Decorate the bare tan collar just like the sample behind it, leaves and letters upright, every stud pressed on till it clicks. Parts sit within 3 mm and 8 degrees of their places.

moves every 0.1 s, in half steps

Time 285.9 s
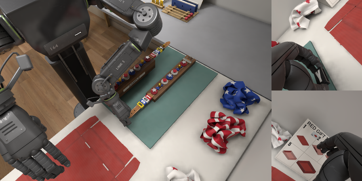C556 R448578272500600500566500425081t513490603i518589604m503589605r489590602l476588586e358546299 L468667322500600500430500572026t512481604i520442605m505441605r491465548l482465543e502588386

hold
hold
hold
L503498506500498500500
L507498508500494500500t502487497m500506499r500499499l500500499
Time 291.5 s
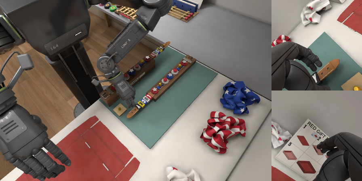C556 R448579273500600500566500425081t513490603i518589604m503589605r489590602l476588586e358546299 L471656340500600500433500574035t513485605i520437605m506436606r492466555l482467549e511575397

L418516504500510500500e443478429
L450522505500506500500
L477518506r500501500
hold
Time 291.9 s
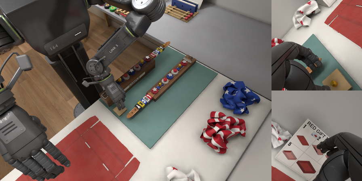C556 R448579272500600500566500425081t513490603i518589604m503589605r489590602l476588586e358546299 L463659340501600500436500577035t513485605i520437605m506436606r492466555l482467550e503573387

hold
hold
hold
L501516503t500495500i500505500m500506500
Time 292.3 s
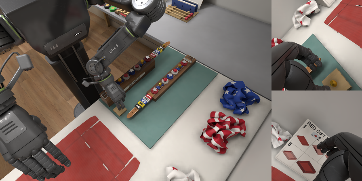C556 R448578272500600500566500425081t513490603i518589604m503589605r489590602l476588586e358546299 L462659340501600500436500577035t513485605i520437605m506436606r492467555l482467550e503573387

L503534504500502500500
L503548504t500495500i500505500m500506500
L502552505t500499500i500501500m500502500
L500544504t500494499i499503500m500503499r500500499l500500499e493530492
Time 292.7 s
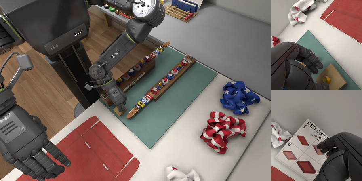C556 R448578272500600500566500425081t513490603i518589604m503589605r489590602l476588586e358546299 L463667340501600500437500577025t513480605i520442605m506442606r492467555l482467550e503578386

L501534503t500498500i500502500m500501500r500499500l500501500
L499520502t500497499m500503499
L499508502t500494499i500503499m499504499r500499499l500500499
Lt499500500i499500500m499500500r500500501l500500501
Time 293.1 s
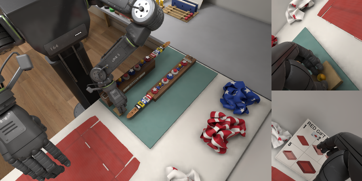C556 R448578272500600500566500425081t513490603i518589604m503589605r489590602l476588586e358547299 L463671340501600500437500577016t513475604i520445605m505446605r492466555l482467549e502581385

Li500499500m500498500
Lt500503501l500500501
hold
Lt500496500i500504500m500504500
Lt500495500
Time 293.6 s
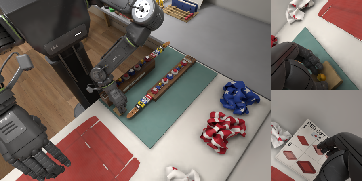C556 R448578272500600500566500425081t513490603i518589604m503589605r489590602l476588586e358547299 L463671340501600500437500577020t513477605i520444605m505444605r492466556l482467550e502581385

Lt500495500i500504500
Lt500495500i500505500m500504500
Lt500496500m500504500
Lt500495500i500505500m500504500
